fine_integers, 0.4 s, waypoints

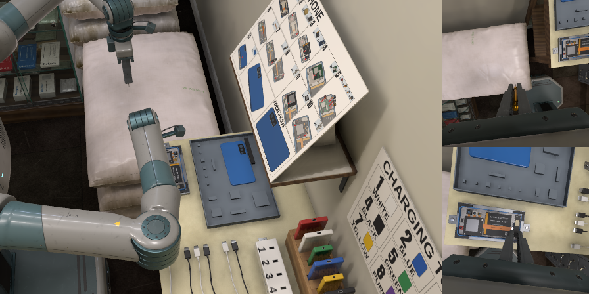R 536 -59 31, 15 -11 -98, -3 -99 10, 10. L 474 293 143, 0 0 -100, 0 -100 0, 10. Base. Camera 474 -846 1219, 17 59 -79, 98 -21 5
53604,-5863,3076,30276,-379,2384,971,47378,29285,14259,31407,57,-29,1028,0,0,0

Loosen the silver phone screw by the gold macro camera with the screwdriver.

53614,-5786,2977,30263,-380,2370,640,47394,29306,14248,31401,57,-29,0,8,0,2
